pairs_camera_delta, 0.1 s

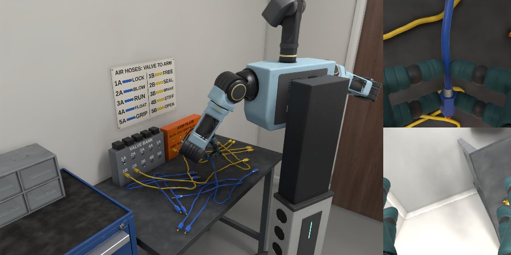R 579 -58 1509, 2 93 37, -89 18 -41, 112, tips 19 -66 131, 19 66 131, -19 66 131, -19 -66 131. L 90 168 1405, 2 93 37, -96 13 -26, 2, tips 19 9 109, 19 -9 108, -19 -12 107, -19 14 108. Base. Camera 1549, -2 -93 -37

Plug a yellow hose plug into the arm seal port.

R: position x=+0 y=+0 z=+0 thumb thumb_x=+0 thumb_y=+0 thumb_z=+0 index index_x=+0 index_y=+0 index_z=+0 middle middle_x=+0 middle_y=+0 middle_z=+0 ring ring_x=+0 ring_y=+0 ring_z=+0 | L: position x=+17 y=+4 z=-5 rotation rx=+0.1 ry=+6.0 rz=+2.4 grip=-2 thumb thumb_x=+0 thumb_y=-11 thumb_z=-9 index index_x=+0 index_y=+17 index_z=-15 middle middle_x=+0 middle_y=+15 middle_z=-12 ring ring_x=+0 ring_y=-16 ring_z=-13 | base forward=+0 left=+0 turn_left=+0.0
